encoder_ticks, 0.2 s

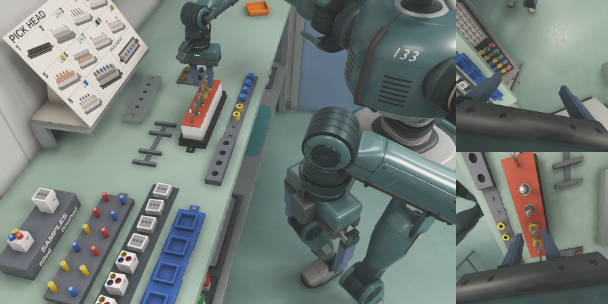R joints 95 94 -97 119 -91 89 -20, 330 -430 119, 0 0 -100, 71 -71 0, 34. L joints 99 46 -77 96 -81 109 -128, 466 229 265, 0 0 -100, 0 100 0, 110. Torso joints 429. Base. Camera 745 491 822, -33 -63 -70, -86 51 -6
3133,3114,950,3398,1016,3062,1820,34,3175,2575,1171,3140,1123,3283,590,110,429,0,0,2048

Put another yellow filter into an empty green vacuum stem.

3138,3132,973,3458,1029,3088,1861,37,3175,2575,1171,3140,1123,3283,590,110,429,0,0,2048
